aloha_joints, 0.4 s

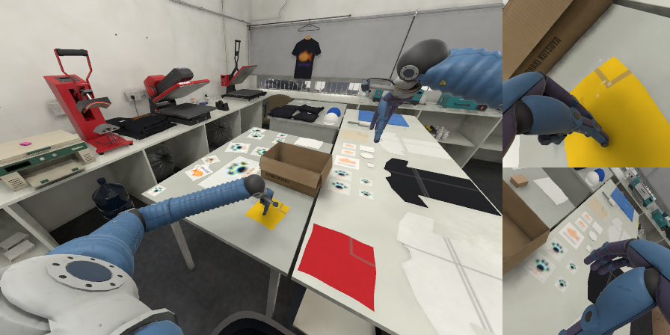R joints 103 32 -81 96 -111 88 -117, 781 -61 428, 0 0 -100, 100 0 0, 116, tips 15 -27 139, 23 111 142, 6 111 142, -11 112 137. L joints 31 51 -41 123 33 -81 49, 621 270 18, -4 0 -100, -100 3 4, 0, tips 16 -25 145, 16 -40 141, 6 -35 79, -9 -32 70. Torso joints 420. Camera 79 46 648, 73 41 -54, 49 -87 -1
[0.546, 0.891, -0.713, 2.138, 0.582, -1.419, 0.854, 0.00, 0.016, -0.025, 0.145, 0.016, -0.040, 0.141, 0.006, -0.035, 0.079, -0.009, -0.032, 0.070, 1.795, 0.553, -1.417, 1.684, -1.945, 1.535, -2.035, 1.00, 0.015, -0.027, 0.139, 0.023, 0.111, 0.142, 0.006, 0.111, 0.142, -0.011, 0.112, 0.137, 0.420]

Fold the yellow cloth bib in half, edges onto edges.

[0.550, 0.891, -0.710, 2.144, 0.584, -1.425, 0.855, 0.00, 0.015, -0.029, 0.145, 0.015, -0.052, 0.142, 0.006, -0.034, 0.079, -0.009, -0.032, 0.071, 1.795, 0.554, -1.416, 1.685, -1.945, 1.535, -2.034, 1.00, 0.015, -0.027, 0.139, 0.023, 0.111, 0.142, 0.006, 0.111, 0.142, -0.011, 0.111, 0.137, 0.420]
